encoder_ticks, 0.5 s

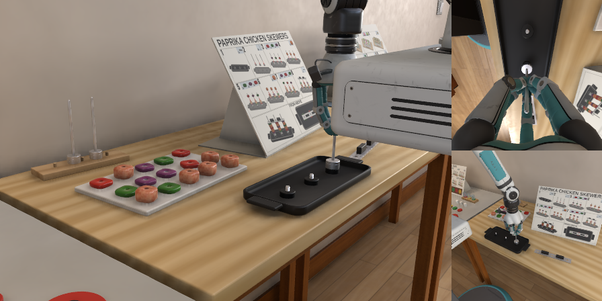R joints 33 20 136 0 24 20, 361 -197 101, 0 0 -100, 60 -80 0, 0, tips 0 -7 146, 7 -1 147, 4 7 147, -5 7 146, -8 -2 144. Torso joints 780. Base. Camera -69 669 334, 61 -74 -29, -77 -64 0
2429,2277,3590,2051,2326,2270,0,0,-7,146,7,-1,147,4,7,147,-5,7,146,-8,-2,144,780,0,0,2048

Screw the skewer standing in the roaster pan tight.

2430,2272,3594,2048,2323,2861,27,1,17,128,-24,11,118,-17,-18,120,12,-20,120,18,6,123,780,0,0,2048
